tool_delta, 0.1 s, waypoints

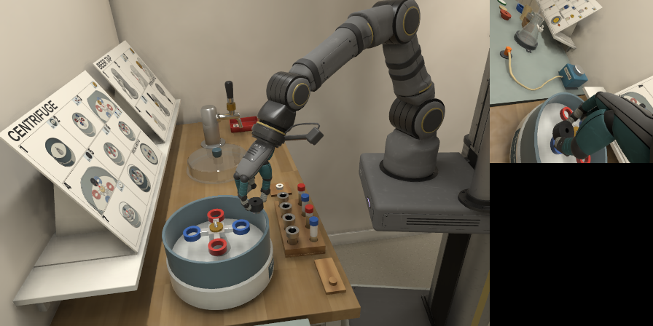R -14 381 554, 0 100 0, -80 0 -59, 14, tips 13 20 104, 13 56 105, 6 38 53. Base. Camera 563, -4 47 88, 100 9 0

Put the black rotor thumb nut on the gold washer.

R480522503499500500487t501512497i501488497m500500500 B500500500
